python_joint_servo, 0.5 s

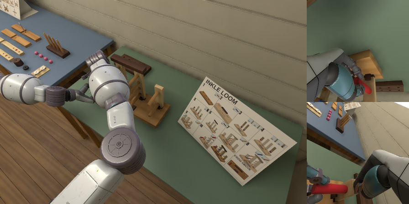R joints 131 -5 -93 72 78 -41 1, 780 423 928, 33 11 -94, 19 97 18, 0, tips 17 53 152, 25 63 155, 9 56 78. L joints 84 82 -61 135 26 -58 -79, 692 397 877, 95 32 -3, -11 39 91, 13, tips 25 -41 153, 34 -75 154, 8 -74 154. Torso joints 287. Base. Camera 526 -345 1637, 36 47 -81, 77 -64 -3
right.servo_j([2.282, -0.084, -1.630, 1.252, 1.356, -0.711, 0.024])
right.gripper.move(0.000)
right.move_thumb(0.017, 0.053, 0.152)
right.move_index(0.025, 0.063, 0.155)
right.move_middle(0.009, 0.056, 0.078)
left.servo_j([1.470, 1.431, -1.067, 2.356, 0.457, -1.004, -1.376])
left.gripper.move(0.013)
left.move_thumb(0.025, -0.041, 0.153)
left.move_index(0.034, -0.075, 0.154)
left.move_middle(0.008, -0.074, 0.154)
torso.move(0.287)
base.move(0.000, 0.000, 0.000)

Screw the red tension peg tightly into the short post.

right.servo_j([2.262, -0.096, -1.642, 1.225, 1.362, -0.708, 0.003])
right.move_thumb(0.024, 0.077, 0.141)
right.move_index(0.030, 0.036, 0.142)
left.servo_j([1.467, 1.431, -1.066, 2.347, 0.462, -0.988, -1.369])
left.gripper.move(0.018)
left.move_thumb(0.024, -0.039, 0.153)
left.move_index(0.035, -0.077, 0.155)
left.move_middle(0.008, -0.077, 0.154)
